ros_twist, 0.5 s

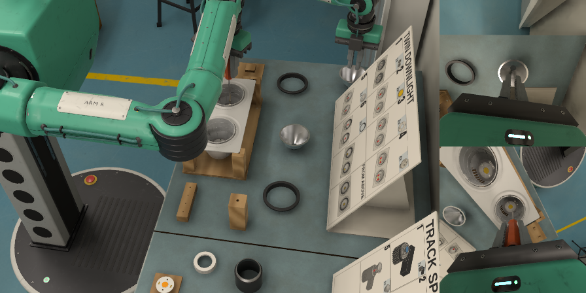R 493 102 954, -2 -1 -100, -92 39 1, 25. L 806 252 881, 0 0 -100, 98 -17 0, 9. Base. Camera 738 -957 1868, -18 65 -74, 98 19 -6

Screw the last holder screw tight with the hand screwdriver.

right_twist: {linear: {x: 0.000, y: -0.002, z: 0.003}, angular: {x: 0.00, y: 0.00, z: 0.07}}
right_gripper: {position: 0.000}
left_twist: {linear: {x: 0.000, y: 0.000, z: 0.000}, angular: {x: 0.00, y: 0.00, z: 0.00}}
left_gripper: {position: 0.010}
cmd_vel: {linear: {x: 0.000, y: 0.000}, angular: {z: 0.000}}
